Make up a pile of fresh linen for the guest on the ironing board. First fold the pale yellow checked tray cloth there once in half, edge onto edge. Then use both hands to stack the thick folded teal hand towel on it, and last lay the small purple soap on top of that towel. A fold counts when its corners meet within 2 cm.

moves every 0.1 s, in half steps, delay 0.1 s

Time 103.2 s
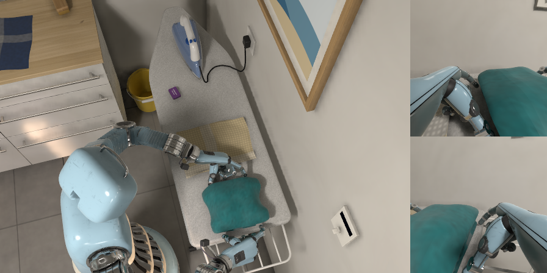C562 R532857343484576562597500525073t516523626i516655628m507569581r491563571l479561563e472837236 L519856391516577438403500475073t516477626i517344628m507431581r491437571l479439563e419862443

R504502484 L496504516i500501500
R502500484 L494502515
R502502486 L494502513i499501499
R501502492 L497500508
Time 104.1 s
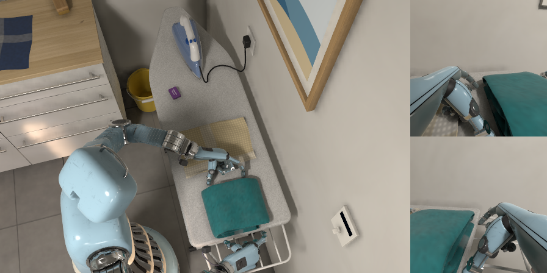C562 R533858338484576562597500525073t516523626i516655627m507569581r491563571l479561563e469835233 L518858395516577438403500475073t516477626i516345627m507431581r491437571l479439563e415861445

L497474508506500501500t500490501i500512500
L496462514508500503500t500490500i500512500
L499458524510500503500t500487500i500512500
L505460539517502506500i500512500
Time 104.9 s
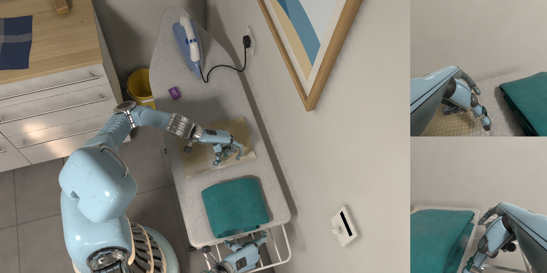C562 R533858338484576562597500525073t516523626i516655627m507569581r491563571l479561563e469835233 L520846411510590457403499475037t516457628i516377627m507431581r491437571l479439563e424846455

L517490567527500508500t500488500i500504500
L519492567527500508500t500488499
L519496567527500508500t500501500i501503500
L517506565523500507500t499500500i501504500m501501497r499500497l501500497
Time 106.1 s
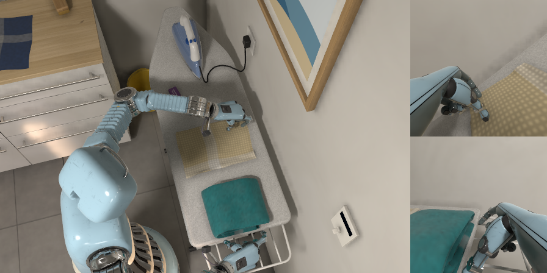C562 R533858338484576562597500525073t516523626i516655627m507569581r491563571l479561563e469835233 L530856448498600499403497474018t517441628i517384627m507430581r491437571l479439562e426833462

L498514498
L501506494t499500500
L501504490
L502504486i500499501
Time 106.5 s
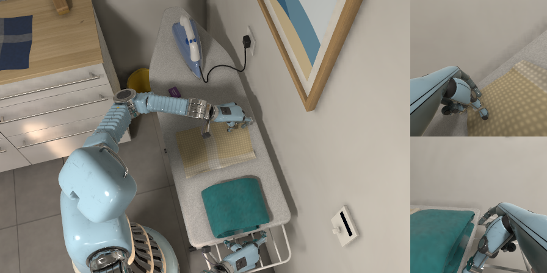C562 R533858338484577562597500525073t516523626i516655627m507569581r491563571l479561563e469835233 L530858448498600500403498474016t517439627i516383627m507430581r491437572l480439563e425834461

L502504482
L505504478
L505504476
L503504476
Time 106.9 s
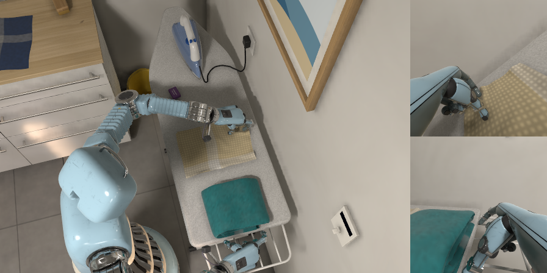C562 R533858338484576562597500525073t516523626i516655627m507569581r491563571l479561563e469835233 L531858445499600500403499474017t517440627i516383627m507430581r491437572l480439563e427835460

L503504476i500500501
L505506476
L505506476
L503506476
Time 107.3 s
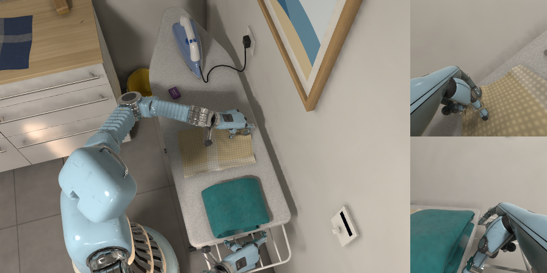C562 R533858338484576562597500525073t516523626i516655627m507569581r491563571l479561563e469835233 L532858440499600500403499474017t517440627i516383627m507430581r491437572l480439563e430836459

L503506476
L505506478
L505506480
L502506486
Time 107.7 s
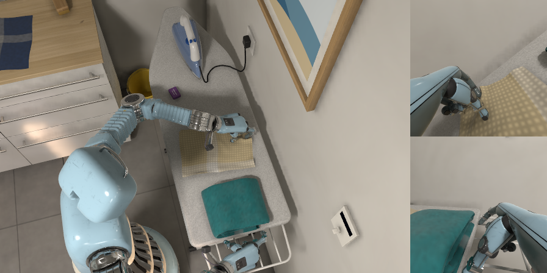C562 R533858338484577562597500525073t516523626i516655627m507569581r491563571l479561563e469835233 L533858436499600500403499474017t517440627i516383627m507430581r491437572l480439563e432837458

hold
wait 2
L499502496
L496500499
L490500517
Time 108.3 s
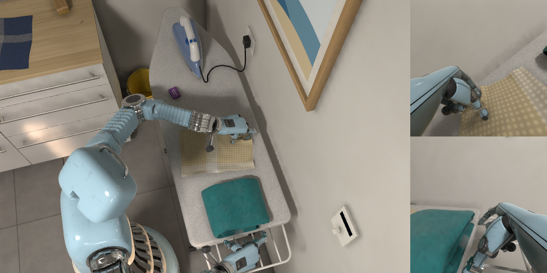C562 R533858338484576562597500525073t516523626i516655627m507569581r491563571l479561563e469835233 L533858435498600500403499474017t517440627i516382628m507430581r491437572l480439563e433837458

L483500536
R500498500 L479502548i500501500
L480500544
R500500500 L486500528
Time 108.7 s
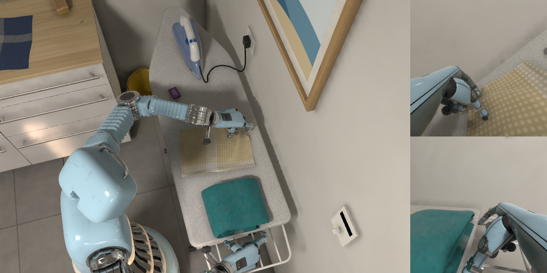C562 R533858338484576562597500525073t516523626i516655627m507569581r491563571l479561563e469834233 L530858443498600499403498474017t517440627i516383628m507430581r491437572l480439563e428836460

hold
L500500500i500500499
hold
hold
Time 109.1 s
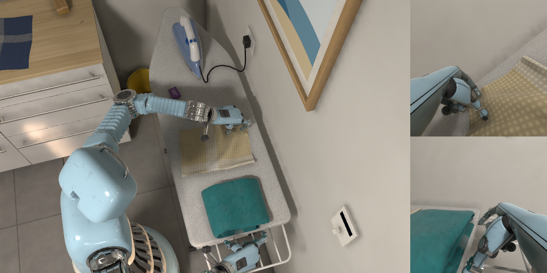C562 R533858338484576562597500525073t516523626i516655627m507569581r491563571l479561563e469834233 L529858445498600499403498474017t517440627i516383627m507430581r491437572l480439563e425835461

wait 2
L506500501t499504500i500495500
L510498501t499515500i500483500
R500500500 L506484501t499525500i500474500
L500468500t499529500i500466499
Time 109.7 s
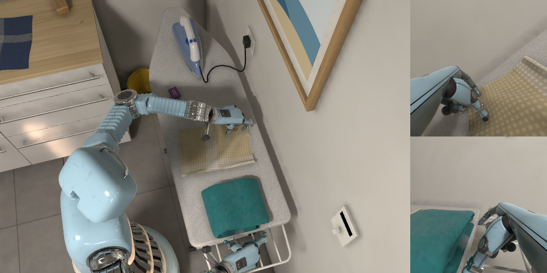C562 R533858338484576562597500525073t516523626i516655627m507569581r491563571l479561563e469834233 L530858445498600499403498474023t517444628i516377627m507431582r491437572l480439563e426835461

L498452498t500524499i500477500
L497444490498500500500
L494448473490500499500t500510498
L490458456480500495500
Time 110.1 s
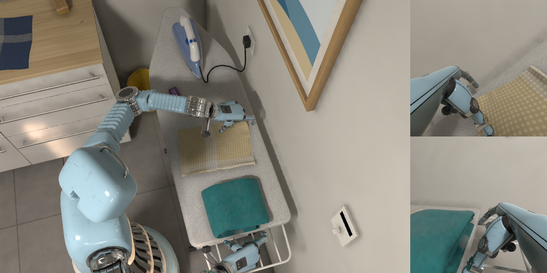C562 R533858338484576562597500525073t516523626i516655627m507569581r491563571l479561563e469834233 L530849444498600499403498474070t516474627i516344627m507431582r491437572l480439563e429831462

L486472442473500490500
L483482431469500490500t500500499
L482486427467500491500t500499500
L482486425467500491500
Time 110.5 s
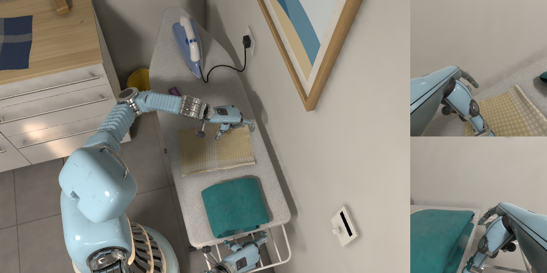C562 R533858338484576562597500525073t516523626i516655627m507569581r491563571l479561563e469834233 L527842431504598480403499475074t516478626i516344627m507431582r491437572l480439563e429833461

L482488425469502490500
L482490427469502490500
L483496431469500492500
L484502437471500492500
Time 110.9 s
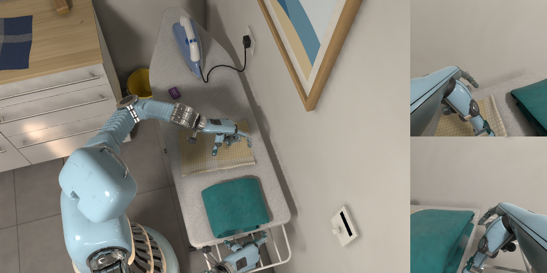C562 R533858338484576562597500525073t516523626i516655627m507569581r491563571l479561563e469834233 L523839414510590458403500475073t516477626i516344627m507431582r491437572l480439563e428841457

L483512445477502493500
L482520453481502493500
L487518464484500496500
L491514475490500497500
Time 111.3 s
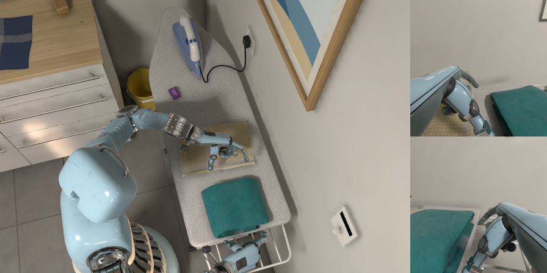C562 R533858338484576562597500525073t516523626i516655627m507569581r491563571l479561563e469834233 L519840401515580442403500476073t516477626i516344627m507431582r491437572l480439563e425851452

L494508487494500499500
hold
hold
hold
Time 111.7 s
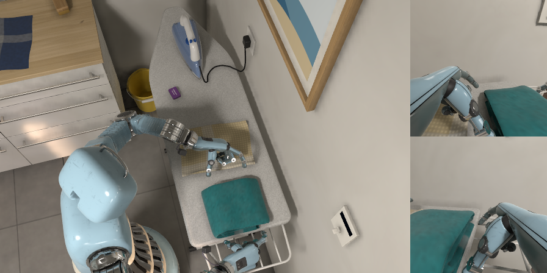C562 R533858338484576562597500525073t516523626i516655627m507569581r491563571l479561563e469834233 L518842397516577438403500475073t516477626i516344627m507431582r491437572l480439563e423854450

R500484498498498500500t500505500i500493501 L502494502502506498500t500495500i500506500
R501468496498496498500t500509502i500487500 L503488505505510497500t500492502i500512500
R501452496499492496500t500511501i500487500 L503484508506514497500t500489501i500512500
R501440496499490496500t500511500i500488500 L505482511509520495500t500489500i500511500
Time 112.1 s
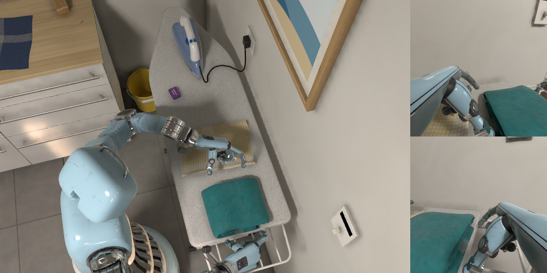C562 R533853338484577561596499527062t516529627i516645627m507569581r491563571l479561563e470831232 L518841398514578439402502480063t516472627i516353628m507431582r491437572l480439563e423853451

R498426500497488495500t500512500i500487500 L508478513511526493500t500487500i500512500
R493422505495484493500i500487500 L512478518513528494500i500512500
R485436518493478489500t500506499i500488500 L514480518513528494500t500495500i500512500
R478454529494472487500t500505498i500488500 L514484516511528491500i500512500
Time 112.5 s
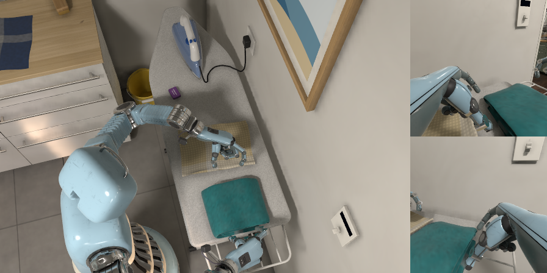C562 R532838338481580557593496537043t516540628i516630627m507569581r491563571l479561563e473817230 L520837401506583444400507500044t516460630i516368627m507431582r491437572l480439563e424846455

R473468539492468487500t500506499i500488500 L516490516511528491500t500496498i500512500
R468472546492466485500t500512500i500488500 L518490517511528493500t500492500i500512500
R465474550492466485500t500512500i500495500 L520494517513528494500t500488500i500512500
R465478550492468487500t500512499i500496500 L520494515513530492500t500488500i500505500
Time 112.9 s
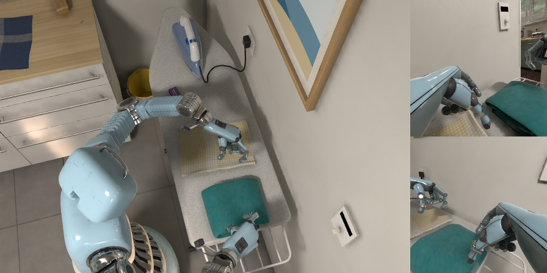C562 R526831347478586546580489559025t517550628i516615627m506569581r491563571l479561563e479812233 L524834405499587451403511523030t516453628i516383627m507430582r491437572l480439563e428842457

R463482551492468487500t500512499 L518496513513530492500t500488499i500504500
R460486555492468485500t499501500i500499500 L519498511513530492500t500488499i500502500
R458492559492468485500t499500500i500496500m501499498r500500498l501500498 L517498508513530492500t499489499
R455498561492468487500t499505499i500499500m501500500r500500501l501500500 L513500506515532492500t499499500i500504499m500501499r499500498l500500499
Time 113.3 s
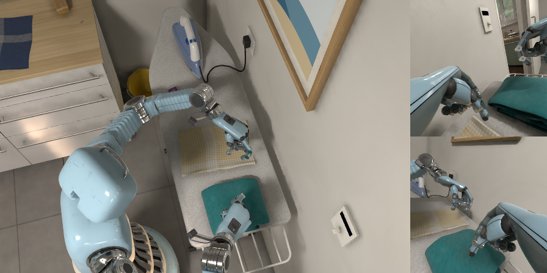C562 R517828358478591534562486577015t517560627i516613627m506569581r491563571l479561563e488813241 L528834408494592461412514546013t517439627i516388628m507430582r491437572l480439563e436838456

R453500560492468487500t499504500i500498500m501500499r500500499l501500500 L513500506515532492500t499496499i500501500m500501500r499500500l501500500
R453500560492468487500t499504500i500499500m500499496r500500498l501500498 L513500506515532492500t499499500i500502500m500501499r500500499
R453502560492470487500t499500500i500501500m500499500r500500501l500500501 L513500506515532492500t499497500i500502500m501501496r500500497l501500498
R453502560494470487500t498502500i500498500m500499498r499500499l500500499 L516502504513532492500t499499500i500501500m501501500r500499500l501500500
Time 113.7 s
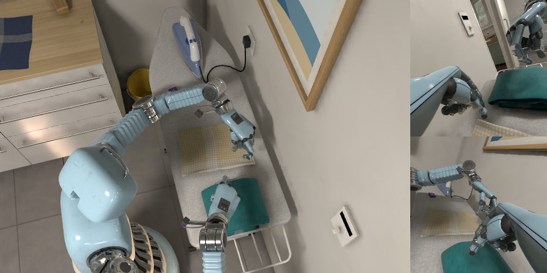C562 R508828371480596522540487591010t518563627i516611627m507569581r491563570l480561561e500815254 L531834410492596473428512568009t517436627i516390627m506430581r491437571l480439562e445834454

R453500560494468487500t499503499i500501500m500500501r499500502l500500502 L514502504513532492500t499498500i500502500m501501498r500500498l500500499
R453500560492468485500t499500500i500499500m500500499r499500500l501500500 L512504504515532492500t499501500i500499500m500501500r500500502l500500502
R453502560492470485500t499500500i500499500m501499497r500500498l501500498 L512506502515532492500t499499500i500501500m500501498r500500499l501500499
R453506560492470487500t499502499i500501500m500499500r500500501l501500500 L512506502515532492500t499498499i500498500m500500501r500500501l501500501
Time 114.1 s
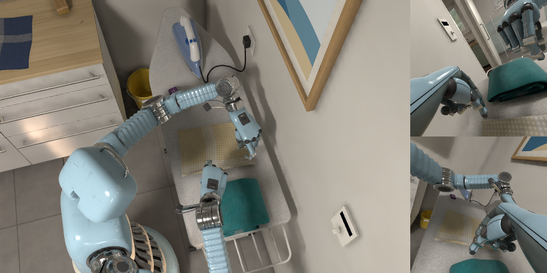C562 R498829385487598511516491598010t517564627i516611627m507569581r490563571l479561562e509815270 L534835412493599486447508585008t517435627i516391627m507431581r491437571l479439562e455829451

R454518556494470487500t499502499l501500501 L512512500515532492500
R457534551494470487500i500502500m500500501 L514520500515530492500
R462558543494474487500 L515536494513526494500m500501500
R469580536495478489500 L515552490511524495500
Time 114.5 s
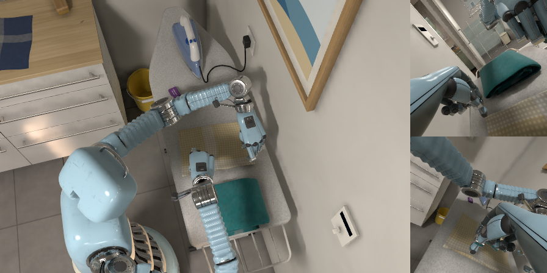C562 R489835396495600503492497600009t517566627i516612627m507569581r490563572l480561563e514815288 L537839412497600497469501595008t517434626i516390627m507430582r491437571l480439562e464823446

R478584525497484494500t499500500 L512560489509518495500t499499500
R486576514499490496500 L507558493506510497500
R491560507 L503550494
R498546502 L500542498
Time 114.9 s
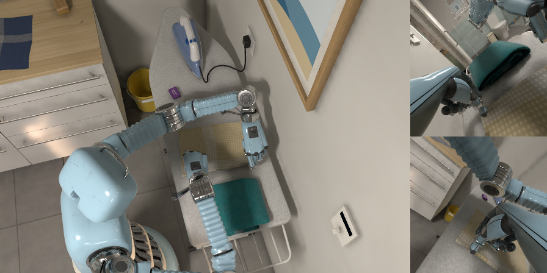C562 R485852402500600500481500598009t517565627i516612627m507570581r490563572l480561563e513823295 L540852411499600503481497598007t517433627i516389627m507430581r491437571l480439562e467825441

R500530500 L500530500500500498500
R500518498 L500516500
R500508498500500500500 L498506500
hold
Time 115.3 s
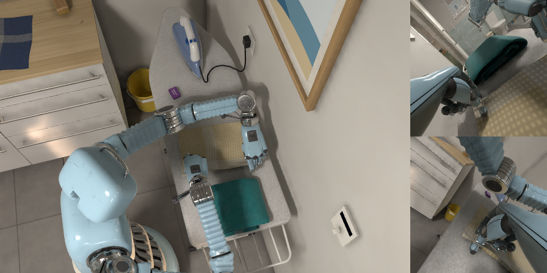C562 R485858402500600500481500598009t517565627i516612627m507570581r490563572l480561563e511828294 L540858410500600503481497598007t517433627i516389627m507430581r491437571l480439562e467829441

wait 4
R498500500
hold
hold
hold
R500502502t499505502i500495500 L498502500t499495501i500505500
R499502504t499505501 L498504502t499494500
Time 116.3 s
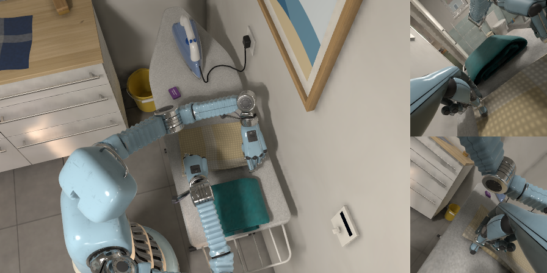C562 R485858402500600500481500598009t517565627i516612627m507570581r490563572l480561563e511828294 L540858410500600503481497598007t517433627i516390627m507430581r491437571l480439562e466829441

R497502506t499504500i500495500 L499504506t499494499i500505500
R497502506t499504498i500495500 L499502508i500505500
R499502506i500495500 L497502508
R499502506 L497502506i500505500
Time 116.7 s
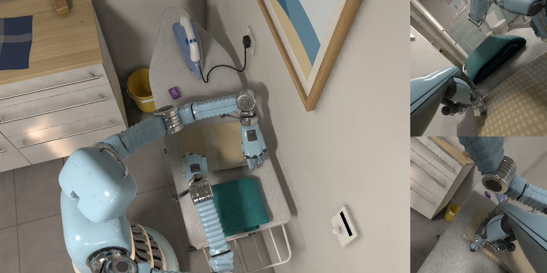C562 R485859403500600500481500598000t517571627i516607627m507569582r490563572l480561563e511828295 L540858412500600503481497598000t517429627i516394627m507431581r491437571l480439562e466829441

R497502506i500496500
R497502506i500496501 L500500502i500505500
R497502508t498500501i500496501 Lt499501501
R497502508t498497502i500496501 Lt499502501i501505500
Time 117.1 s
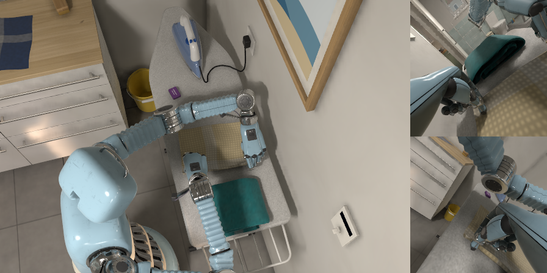C562 R485859404500600500481500598000t518573627i517603627m507569582r490563572l480561563e511828296 L539858412500600503481497598000t517428626i516396627m507431581r491437571l480439562e466829441

R497502508i500496500
R497502508i500495501 Li500501500
R499504508 Lt499493497i501510498m501499498r499500499l501500499
R499504508i501495500 Lt499486495i502517496m501500496r499500496l501500497
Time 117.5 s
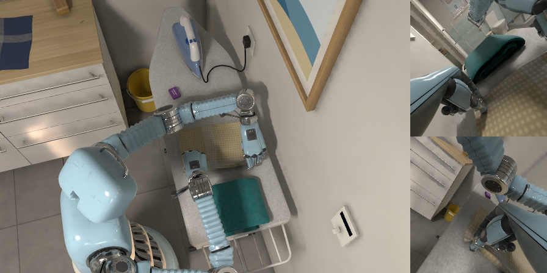C562 R484858406500600500481500598000t517571629i517600628m507567582r490563572l480561563e511828298 L539858412500600503481497598000t518429627i517398627m506432582r491437571l480439562e466829441

R497504506i501494500 Lt500482492i504523493m501501496l501500496
R497504504 Lt499486494m500501496r500500496
Ri500494500 L500500500t499486495i503517495m500501496r500500496l501500497
Ri501494499 Lr500500496l501500497
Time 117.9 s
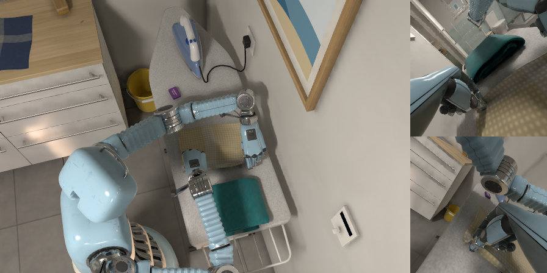C562 R484858407500600500481500598000t517570629i518596628m506567582r490563572l480561563e511828300 L539859412500600503481497598000t519422625i520406626m507432580r491438567l479439558e466829441

Rt499505498i500499499 Li501517494m501501496r500500496l501500497
Rt499516495i501492497m501501498r500500498l501500498 Lt499485494i501518493m501501496r500500496l500500497
Rt500522493i502486495m501499496r500499496l501500496 Lr499500496l500500497
Rt500522492i503481493 Lm500501496l500500497
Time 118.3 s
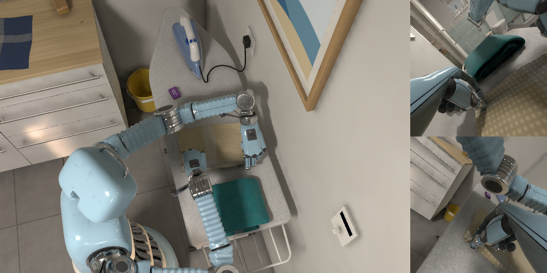C562 R484858407500600500481500598000t518577627i518593627m507568582r491563571l480561562e511828300 L539859412500600503481497598000t518422626i521406627m507431579r491438563l479439555e466829441

R500502500m500499496r500500496l501500496 Lm501501496r499499497l500499497
Rm500499496r500500496l501500497 Lm501501496
Rt500521491i503480492m500499496r500500496l501500497 Lm501501496r500498498
Rm501499496r500500496l500500497
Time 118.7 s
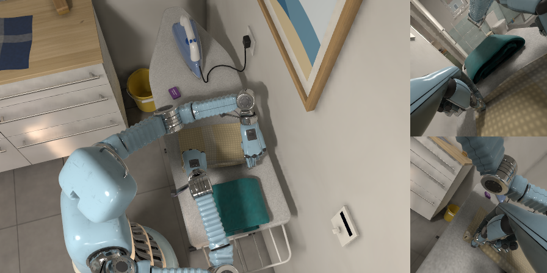C562 R484858407500600500481500598000t518579626i519593627m507569580r491562566l480561557e511828300 L539859412500600503481497598000t517422626i519406627m507429578r490438559l478438552e466829441

Ri503479492r500500496l500500497 Lm501501496r500498499
Rm501499496r499500496l500500497 Lr499498499
Rl500500497
Rr499501498l500501497 Lm500501496
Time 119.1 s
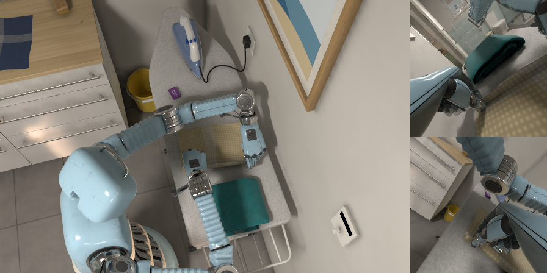C562 R484858407500600500481500598000t517579626i519593627m506568580r491561561l479561553e511828300 L539859412500600503481497598000t517422626i519406627m507429577r490436558l478438551e466829441

Rm501499496r500502498
hold
Lm501501496
Rr499502499
Lm501501496
Rr499502499
Lm500501496
Lm500501496
hold
Lm500501496
hold
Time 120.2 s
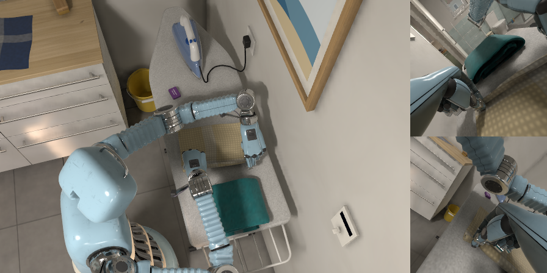C562 R484858407500600500481500598000t517579626i519593627m506568580r490565558l478562551e511828300 L539859412500600503481497598000t517422626i519406627m507428572r490435558l478438551e466829441

hold
L500500502t501486494
L499500504t501489495i502512495m500502499r500500502l501500501
L499500506t500498499i500500499m500502504r501503505l501500502
L497500508t500505500i498489500m500503508r500501508l502503508
L497500508t500506500i498487501r500501511l501502509
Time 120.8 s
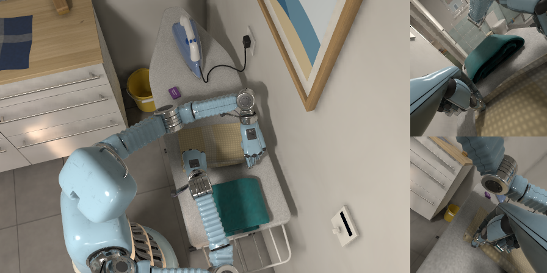C562 R484858407500600500481500598000t517579626i519593627m506568580r490565558l478562551e511828300 L539859413500600503481497598000t517422626i519406627m507429572r490436560l478438552e466829441

L499500508t499509501i497487501m500501506
Lt499507501i499494501m500500504r500499506l501499504
hold
Lm500500502
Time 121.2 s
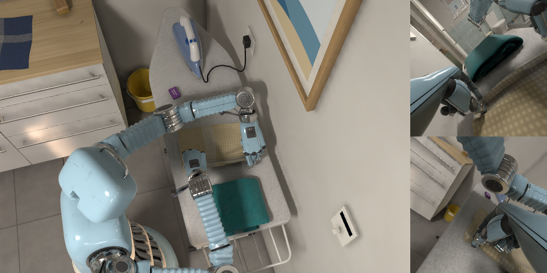C562 R484858407500600500481500598000t517579626i519593627m506568580r490565558l478562551e511828300 L539858415500600503481497598001t516430626i516393627m507431580r490437570l479440562e466828442

hold
Lt500499499i499499500
L498500502t500491500i500504500
L497500506t500488498i500505500
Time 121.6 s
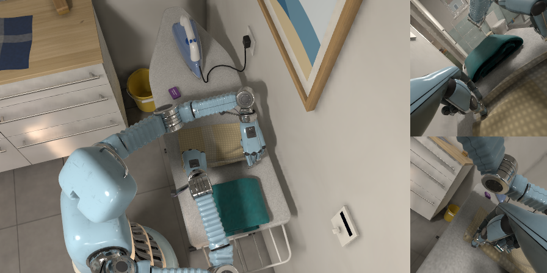C562 R484858407500600500481500598000t517579626i519593627m506568580r490565558l478562551e511828300 L539858414500600503481497598005t516433629i516392627m507430582r491437572l480439562e466828442

L497502510t500490498
L496502512t499498499i500505500
L498500512t499501499i501505500
L499500510t499500499
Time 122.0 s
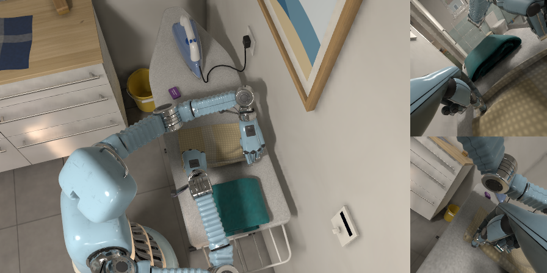C562 R484858407500600500481500598000t517579626i519593627m506568580r490565558l478562551e511828300 L538858416500600503481497598000t518425627i516395627m507430582r491437572l480439562e465828442

L499502506t498495499i500505500
L497500504t498496500i500505500
Li500505500
Lt498502500
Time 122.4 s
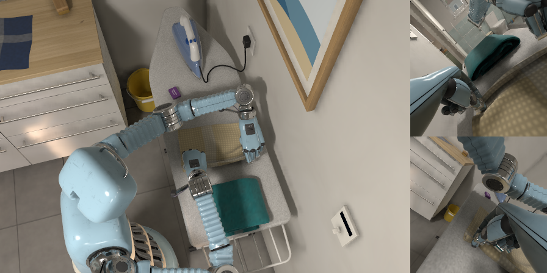C562 R484858407500600500481500598000t517579626i519593627m506568580r490565558l478562551e511828300 L538858418500600503481497598000t518423627i517399628m507430582r491437572l480439562e465827443

Lt498493498i500505500
Li500505500
hold
Li501505500
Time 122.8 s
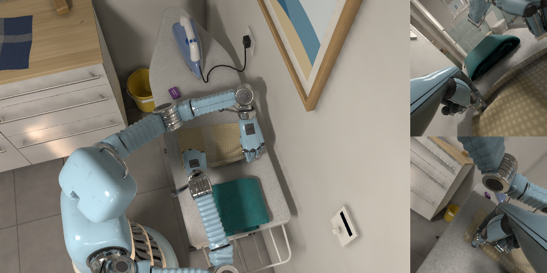C562 R484858407500600500481500598000t517579626i519593627m506568580r490565558l478562551e511828300 L538858418500600503481497598000t518420626i517402628m507429582r491437572l480439562e465827443

Li501506500
hold
Li500501499
L500502500
Lt499495498i501507497m500502499r500500499
Lt499489496i502515495m500502496r500501496l501500497
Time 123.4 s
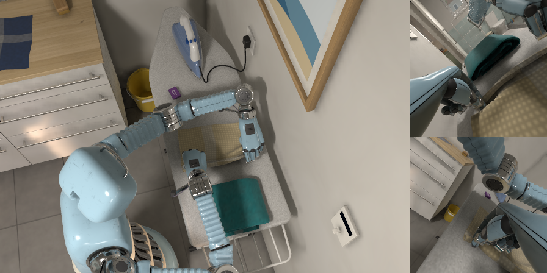C562 R484858407500600500481500598000t517579626i519593627m506568580r490565558l478562551e511828300 L538858418500600503481497598000t518420626i518403628m507429582r491437572l480439562e465827443

Lt500484493i504522492m500501496
Lr500500496l501500496
Lm500501496r500500496l501500497
Lt500484493r500500496l501500497
